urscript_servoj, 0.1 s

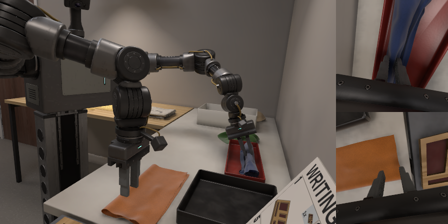R joints 103 16 -115 82 -70 16 138, 590 -165 863, 0 0 -100, 31 -95 0, 33. L joints 99 37 -121 79 -55 -10 66, 679 382 822, 39 12 -91, -84 -36 -41, 14. Torso joints 654. Base. Camera 966 -488 1161, -62 75 -22, 76 65 5
servoj([1.8049, 0.2707, -2.0152, 1.4273, -1.2263, 0.2744, 2.4136]) # right
rq_move(179) # right
servoj([1.7244, 0.6409, -2.1061, 1.3869, -0.9538, -0.1694, 1.1501]) # left
rq_move(222) # left
set_torso([0.654])
set_base([0.000, 0.000, 0.0000])

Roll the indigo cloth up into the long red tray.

servoj([1.8050, 0.2699, -2.0153, 1.4265, -1.2266, 0.2745, 2.4136]) # right
servoj([1.7157, 0.6771, -2.1091, 1.4984, -0.9153, -0.3154, 1.1955]) # left
rq_move(243) # left
set_base([0.000, 0.000, -0.0003])
